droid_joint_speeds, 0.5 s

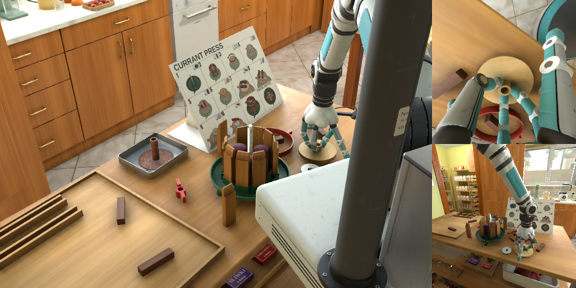R joints 24 62 83 0 35 -115, 603 -241 29, 0 0 -100, -1 100 0, 18, tips 0 -16 147, 103 -33 138, 11 14 147, -10 13 147, -100 -33 140. Torso joints 830. Base. Camera -372 504 847, 77 -32 -56, -40 -92 -3

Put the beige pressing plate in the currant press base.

[0.00, -0.11, 0.07, 0.00, 0.04, 0.00, 0.98, 0.000, 0.000, 0.000, -0.007, 0.003, 0.005, 0.000, 0.000, 0.000, 0.000, 0.000, 0.000, 0.002, 0.001, 0.001, 0.000, 0.000, 0.000, 0.000]
